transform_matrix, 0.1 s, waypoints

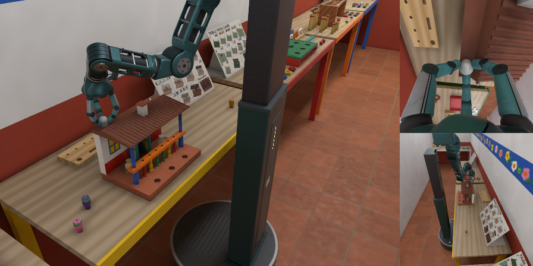R 329 332 238, -1 0 -100, -89 46 1, 23, tips 0 -20 152, 17 10 152, -17 10 153. Base. Camera -396 1035 774, 39 -76 -53, -89 -46 0
matrix: -0.460 -0.888 -0.007 0.329 -0.888 0.459 0.002 0.332 0.001 0.007 -1.000 0.238; gripper: 0.023; thumb: 0.000 -0.020 0.152; index: 0.017 0.010 0.152; middle: -0.017 0.010 0.153
base: 0.000 0.000 0.000

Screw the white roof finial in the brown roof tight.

matrix: -0.628 -0.778 -0.004 0.328 -0.778 0.628 0.000 0.332 0.002 0.004 -1.000 0.238; gripper: 0.009; thumb: 0.000 -0.019 0.152; index: 0.015 0.009 0.151; middle: -0.015 0.008 0.152
